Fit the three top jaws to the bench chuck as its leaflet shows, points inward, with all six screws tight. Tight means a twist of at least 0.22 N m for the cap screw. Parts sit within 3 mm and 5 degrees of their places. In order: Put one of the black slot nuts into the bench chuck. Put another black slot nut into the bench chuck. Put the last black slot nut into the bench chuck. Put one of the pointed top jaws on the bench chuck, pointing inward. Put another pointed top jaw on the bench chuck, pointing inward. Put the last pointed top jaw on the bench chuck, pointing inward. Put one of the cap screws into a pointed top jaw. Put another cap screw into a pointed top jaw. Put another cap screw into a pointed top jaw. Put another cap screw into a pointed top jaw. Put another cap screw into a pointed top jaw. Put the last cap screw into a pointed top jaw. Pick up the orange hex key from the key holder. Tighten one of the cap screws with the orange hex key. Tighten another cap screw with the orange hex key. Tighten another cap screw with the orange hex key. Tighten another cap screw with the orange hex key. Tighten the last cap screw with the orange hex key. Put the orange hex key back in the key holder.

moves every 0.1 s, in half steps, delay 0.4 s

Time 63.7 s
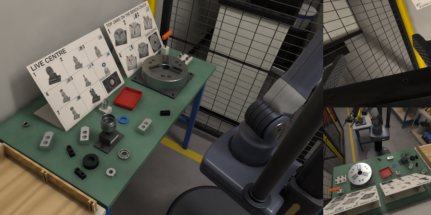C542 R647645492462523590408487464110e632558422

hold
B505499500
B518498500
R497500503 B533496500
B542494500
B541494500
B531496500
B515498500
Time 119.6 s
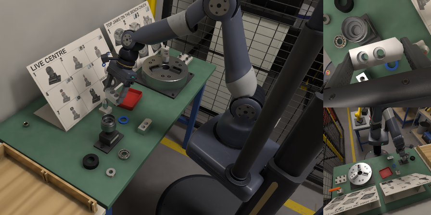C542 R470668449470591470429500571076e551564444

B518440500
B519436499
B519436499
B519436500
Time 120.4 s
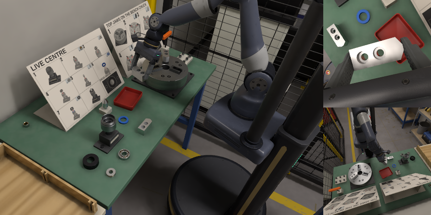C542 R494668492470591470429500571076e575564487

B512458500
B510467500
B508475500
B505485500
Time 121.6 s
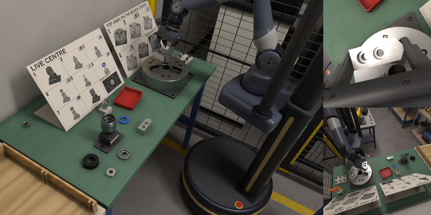C542 R516668532470591470429500571076e596564526

R585538536495472503500
R582552533496472505500
R565556527497478503500
R537546516499486502500
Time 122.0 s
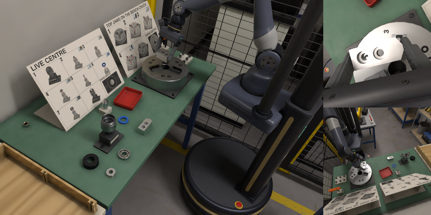C542 R521669534471590468426500567076e598564528

R513530504
R504514499
R502506501
R502500501
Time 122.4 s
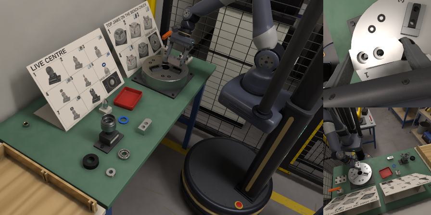C542 R537680541476588460414500551076e598566535

hold
hold
hold
R503504499
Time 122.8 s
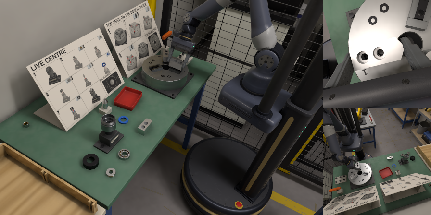C542 R538685541476588459413499549076e596567538

R504510499498500499500
R504510499
R503508499
R503504499
R502502501
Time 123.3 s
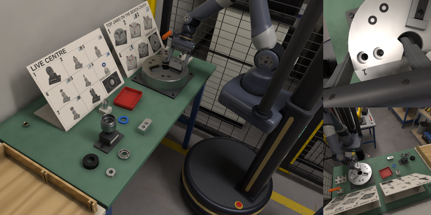C542 R538686541476588460413499549076e596568538

hold
hold
R502498501
hold
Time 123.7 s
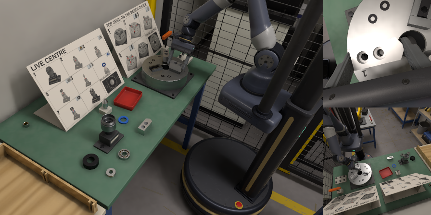C542 R538688541477588459413500549076e595569539

hold
hold
R503498499500500500510
hold
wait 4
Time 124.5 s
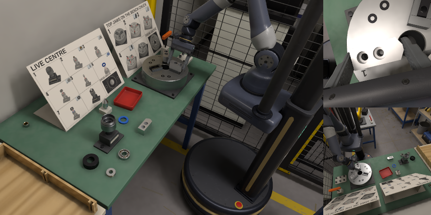C542 R539688541477588459413500549081e595569539

R502478501
R501456498500500500497
R494434481
R485426457
R473444422500498500495
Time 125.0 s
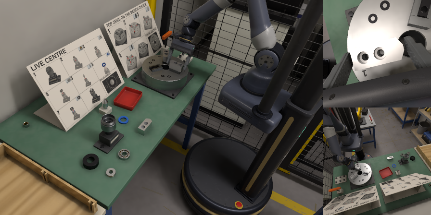C542 R539687541477588459413500549086e595569539

R463474395500498500490
R456496383
R456506383499500502494
R457516385
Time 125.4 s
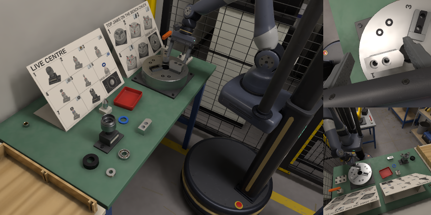C542 R536673534477588459413500549079e601563532

R458522383499500502495
R457528385
R457534387498500499495
R457540387
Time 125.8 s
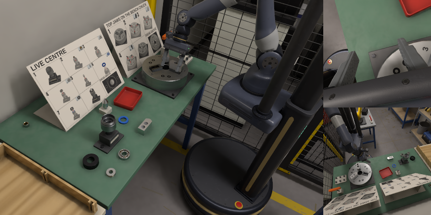C542 R526673509477588459413500549067e599562521

R459544388499498502495
R461550393
R462558397499500502497
R466564415
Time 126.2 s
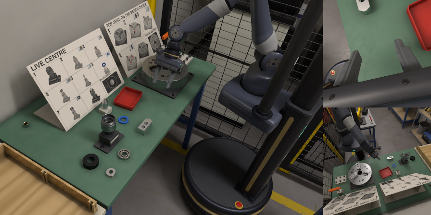C542 R516680483478588459413500548057e590567511

R475564435
R485550462
R494532485
R499518497
